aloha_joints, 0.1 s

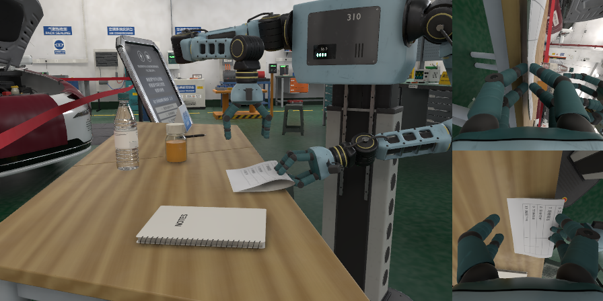R joints 74 62 -88 141 -104 88 126, 304 -176 110, -1 -1 -100, -67 74 0, 86, tips 19 -51 131, 19 51 131, -19 51 131, -19 -51 131. L joints -23 26 -50 115 -53 -9 -128, 301 -66 13, 65 -71 -26, 17 -19 97, 0, tips 19 9 132, 19 -6 132, -19 -5 132, -19 11 131. Torso joints 650. Camera 1150 407 276, -77 -60 -20, -61 79 -1
[-0.394, 0.448, -0.877, 2.001, -0.921, -0.166, -2.236, 0.00, 0.019, 0.009, 0.132, 0.019, -0.006, 0.132, -0.019, -0.005, 0.132, -0.019, 0.011, 0.131, 1.296, 1.089, -1.540, 2.456, -1.811, 1.544, 2.204, 0.77, 0.019, -0.051, 0.131, 0.019, 0.051, 0.131, -0.019, 0.051, 0.131, -0.019, -0.051, 0.131, 0.650]

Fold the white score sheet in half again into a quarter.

[-0.395, 0.446, -0.876, 2.000, -0.922, -0.163, -2.236, 0.00, 0.019, -0.009, 0.123, 0.019, 0.018, 0.117, -0.019, 0.019, 0.118, -0.019, -0.013, 0.119, 1.266, 1.068, -1.590, 2.448, -1.885, 1.505, 2.222, 0.77, 0.019, -0.051, 0.131, 0.019, 0.050, 0.131, -0.019, 0.051, 0.131, -0.019, -0.051, 0.131, 0.651]
